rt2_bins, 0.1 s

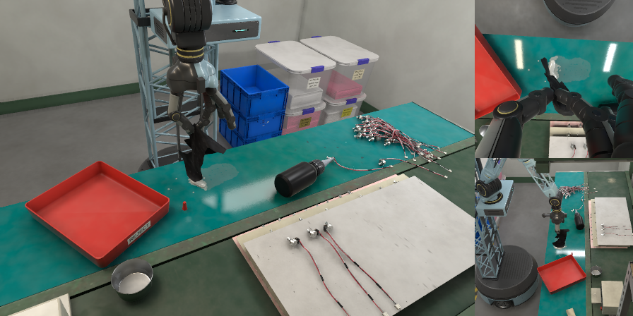R 547 -181 185, 0 2 -100, 0 100 2, 0, tips 0 -11 176, 30 94 176, 0 10 178, -30 94 176. Camera 1224 -439 633, -69 40 -61, 46 88 6

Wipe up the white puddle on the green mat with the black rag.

0 128 128 128 128 128 128 255 128 128 128 128 128 128 128 128 128 128 128 128
